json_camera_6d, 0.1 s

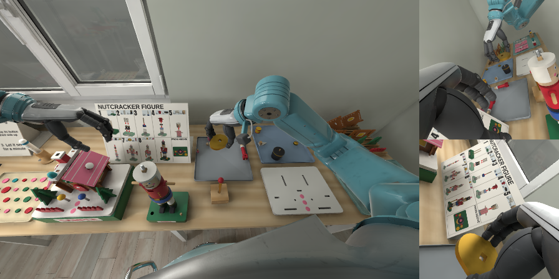R 34 -1 467, -1 64 76, -74 -52 42, 52, tips 15 12 124, 24 79 125, 7 79 125. L -315 6 387, 34 71 62, -86 50 -10, 50, tips 15 -15 124, 24 -79 125, 6 -79 125. Base. Head -16 48. Camera 624, 0 -67 -74
{"right": {"position": [0.034, -0.001, 0.467], "rotation": [-0.669, 0.564, -0.484, -0.743, -0.517, 0.425], "gripper": 0.052, "thumb": [0.015, 0.012, 0.124], "index": [0.024, 0.079, 0.125], "middle": [0.007, 0.079, 0.125]}, "left": {"position": [-0.315, 0.006, 0.387], "rotation": [0.378, 0.496, -0.781, -0.862, 0.498, -0.101], "gripper": 0.050, "thumb": [0.015, -0.015, 0.124], "index": [0.024, -0.079, 0.125], "middle": [0.006, -0.079, 0.125]}, "base": [0.000, 0.000, 0.000], "head": [-0.279, 0.839]}

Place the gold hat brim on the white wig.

{"right": {"position": [-0.007, 0.005, 0.431], "rotation": [-0.552, 0.628, -0.549, -0.833, -0.434, 0.341], "gripper": 0.038, "thumb": [0.016, 0.023, 0.123], "index": [0.024, 0.074, 0.124], "middle": [0.006, 0.074, 0.124]}, "left": {"position": [-0.315, 0.006, 0.387], "rotation": [0.378, 0.496, -0.781, -0.861, 0.498, -0.100], "gripper": 0.049, "thumb": [0.015, -0.014, 0.124], "index": [0.024, -0.079, 0.125], "middle": [0.006, -0.079, 0.125]}, "base": [0.000, 0.000, 0.000], "head": [-0.278, 0.839]}
